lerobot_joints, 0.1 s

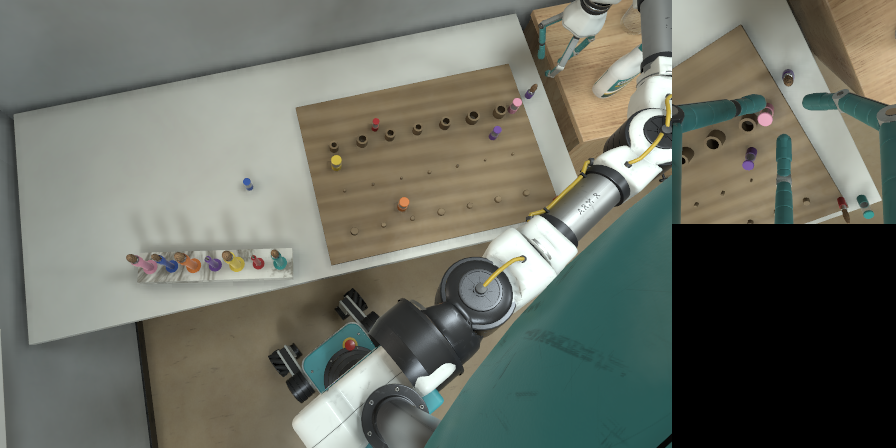R joints 83 93 -85 47 -87 88 -52, 308 -825 161, 0 2 -100, -100 -10 0, 39, tips 0 -26 199, 23 13 200, -23 13 199. Torso joints 382. Base. Camera 91 1 1212, 20 -16 -97, -62 -79 0
{"j1.pos": 82.6, "j2.pos": 93.3, "j3.pos": -85.1, "j4.pos": 46.9, "j5.pos": -86.6, "j6.pos": 87.9, "j7.pos": -51.9, "grip.pos": 22, "thumb_x.pos": 0.0, "thumb_y.pos": -25.8, "thumb_z.pos": 199.3, "index_x.pos": 22.8, "index_y.pos": 13.1, "index_z.pos": 199.7, "middle_x.pos": -22.5, "middle_y.pos": 12.9, "middle_z.pos": 199.5, "t1.pos": 381.7, "forward.pos": 0.0, "left.pos": 0.0, "turn_left.pos": 0.0}

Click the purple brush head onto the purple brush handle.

{"j1.pos": 76.6, "j2.pos": 91.8, "j3.pos": -91.2, "j4.pos": 44.7, "j5.pos": -78.3, "j6.pos": 79.0, "j7.pos": -52.8, "grip.pos": 22, "thumb_x.pos": 0.0, "thumb_y.pos": -25.8, "thumb_z.pos": 199.3, "index_x.pos": 22.9, "index_y.pos": 13.1, "index_z.pos": 199.6, "middle_x.pos": -22.6, "middle_y.pos": 13.0, "middle_z.pos": 199.4, "t1.pos": 381.7, "forward.pos": 0.1, "left.pos": -0.1, "turn_left.pos": 0.0}
